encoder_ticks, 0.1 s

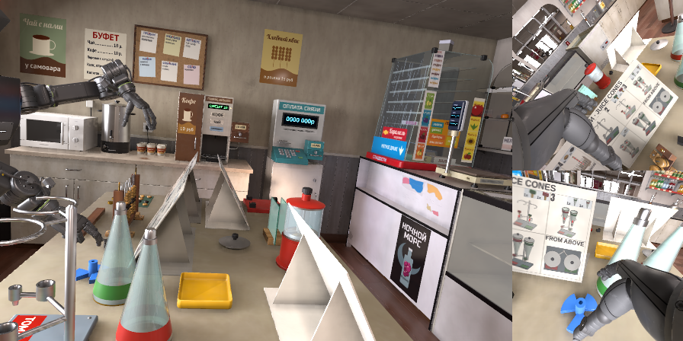R joints 85 51 -119 99 37 -18 99, 555 -162 122, 0 50 -87, 100 0 0, 81, tips 13 -11 103, 20 89 104, 5 90 105, -8 33 56, -18 33 50. L joints 111 47 -91 108 75 -81 62, 544 163 415, 0 0 -100, -100 0 0, 81, tips 13 10 103, 18 -89 104, 3 -90 105, -11 -90 102, -24 -88 86. Torso joints 760. Base. Camera 1083 -991 508, -9 98 -17, 99 11 11
3014,2630,695,3173,2463,1840,3173,81,13,-11,103,20,89,104,5,90,105,-8,33,56,-18,33,50,3306,2587,1011,3278,2902,1127,2754,81,13,10,103,18,-89,104,3,-90,105,-11,-90,102,-24,-88,86,760,0,0,2048

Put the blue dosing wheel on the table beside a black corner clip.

3012,2606,669,3105,2488,1892,3154,81,13,-10,103,19,89,104,5,90,105,-8,33,56,-18,33,50,3306,2587,1011,3279,2902,1127,2755,81,13,10,103,18,-89,104,3,-90,105,-11,-90,102,-24,-88,86,760,0,0,2048
